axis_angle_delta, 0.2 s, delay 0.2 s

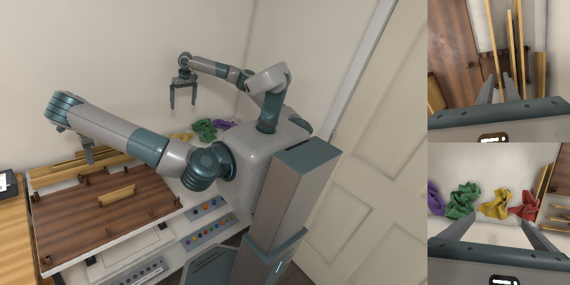R 718 -80 251, 0 0 -100, 0 100 0, 128. L 675 457 72, 0 0 -100, 100 0 0, 26. Base. Camera -352 576 855, 63 -55 -56, -59 -80 12

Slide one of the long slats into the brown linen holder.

right position: 0.0 0.0 0.0; rotation: 0.38 -0.92 0.10 0.1
left position: 0.2 0.2 -3.0; rotation: -0.59 0.81 -0.08 0.1; gripper: 2.1
base: 0.0 0.0 0.0
